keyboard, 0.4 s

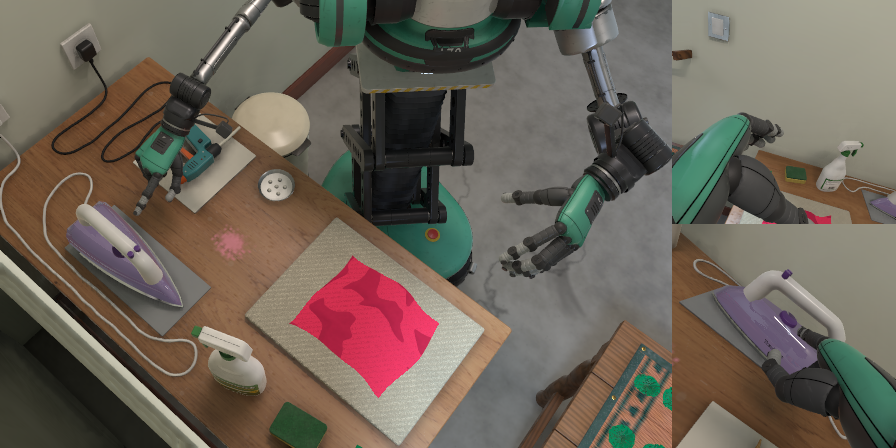R -309 1184 662, -12 98 -18, -54 -22 -82, 3, tips 50 73 99, 26 141 100, 6 40 64, -9 38 58, -21 38 54. L 295 825 407, -80 59 3, 17 18 97, 96, tips 15 12 123, 21 -106 124, 4 -106 125, -13 -107 122, -28 -104 102. Camera 1260, 4 90 44, 100 -5 0

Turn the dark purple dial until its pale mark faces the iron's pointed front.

R> d2 f5 s35 z3 index 1 2 -2
